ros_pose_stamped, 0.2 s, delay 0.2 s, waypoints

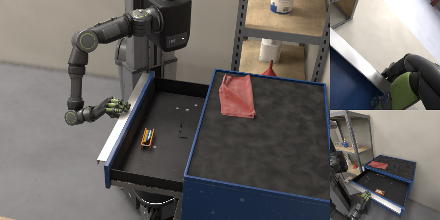R 319 -367 916, 69 68 -26, 18 18 97, 41, tips 16 21 113, 24 78 114, 6 79 115, -11 79 111, -28 80 98. Camera 1634 -1031 1976, -68 44 -58, 53 85 2
pose: {position: {x: 0.3194, y: -0.3670, z: 0.9156}, orientation: {x: 0.306, y: 0.732, z: 0.561, w: 0.237}}
gripper: {position: 0.0408}
thumb: {thumb_x: 0.0159, thumb_y: 0.0214, thumb_z: 0.1134}
index: {index_x: 0.0244, index_y: 0.0780, index_z: 0.1138}
middle: {middle_x: 0.0063, middle_y: 0.0788, middle_z: 0.1147}
ring: {ring_x: -0.0114, ring_y: 0.0785, ring_z: 0.1113}
little: {little_x: -0.0282, little_y: 0.0795, little_z: 0.0981}

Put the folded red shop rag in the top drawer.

pose: {position: {x: 0.3091, y: -0.3779, z: 0.9158}, orientation: {x: 0.307, y: 0.732, z: 0.561, w: 0.237}}
gripper: {position: 0.0412}
thumb: {thumb_x: 0.0158, thumb_y: 0.0215, thumb_z: 0.1134}
index: {index_x: 0.0244, index_y: 0.0781, index_z: 0.1138}
middle: {middle_x: 0.0063, middle_y: 0.0791, middle_z: 0.1147}
ring: {ring_x: -0.0114, ring_y: 0.0784, ring_z: 0.1113}
little: {little_x: -0.0281, little_y: 0.0797, little_z: 0.0983}
